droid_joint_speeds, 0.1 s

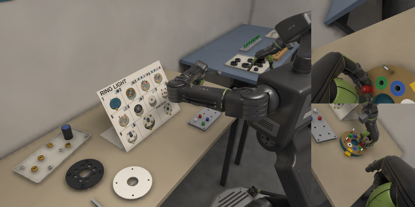R joints 91 85 -68 137 102 -69 10, 328 -231 1040, 0 2 -100, 71 71 1, 72, tips 15 -12 123, 15 105 124, 7 44 75, -10 40 66, -21 39 60. L joints 80 23 -88 87 62 -56 28, 552 -3 877, 2 6 -100, -74 67 2, 10, tips 15 -32 124, 24 -56 125, 6 -57 126, -10 -43 56, -22 -41 51. Torso joints 382. Base. Camera -368 868 1614, 71 -44 -55, -54 -84 -2

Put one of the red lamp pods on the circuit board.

[0.00, 0.00, 0.00, 0.00, 0.00, 0.00, 0.00, 0.25, 0.000, 0.000, 0.000, 0.000, 0.000, 0.000, 0.000, 0.000, 0.000, 0.000, 0.000, 0.000, 0.000, 0.000, 0.000, 0.00, 0.00, 0.00, 0.00, 0.00, 0.00, 0.00, 0.81, 0.000, 0.028, 0.000, 0.000, -0.025, -0.001, 0.000, -0.023, -0.001, 0.000, 0.000, 0.000, 0.000, 0.000, 0.000, 0.000, 0.000, 0.000, 0.00]
